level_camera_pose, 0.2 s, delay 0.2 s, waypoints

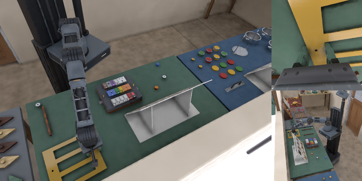R -155 900 335, 1 100 1, -86 1 -50, 47. Base. Camera 919, 5 78 63, 100 -6 0
R461725334501600501414501450047 B500500500

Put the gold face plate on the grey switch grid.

R466707351500600500414500450035
